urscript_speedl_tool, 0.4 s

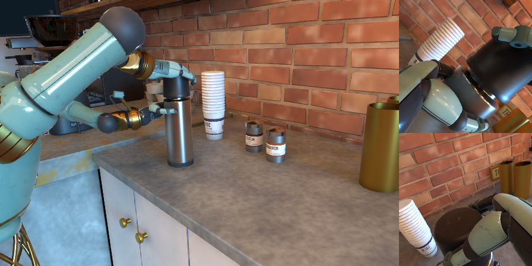R -69 102 855, 12 50 86, 99 0 -14, 81, tips 13 -9 104, 18 89 104, 3 87 105. L -63 181 853, 93 -9 -35, -35 0 -94, 64, tips 13 -3 104, 17 -81 105, 3 -79 105. Camera 1333, -1 29 96, 100 4 0

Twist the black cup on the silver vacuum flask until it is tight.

speedl(in_tool([-0.005, 0.001, -0.004, 1.01, -0.01, -0.58]), a=5) # right
rq_move(0) # right
set_thumb([0.000, 0.000, 0.000]) # right
set_index([0.000, 0.000, 0.000]) # right
set_middle([0.000, 0.000, 0.000]) # right
speedl(in_tool([0.000, 0.001, 0.002, 0.00, 0.00, 0.00]), a=5) # left
rq_move(97) # left
set_thumb([0.000, 0.000, 0.000]) # left
set_index([0.000, 0.000, 0.000]) # left
set_middle([0.000, 0.000, 0.000]) # left
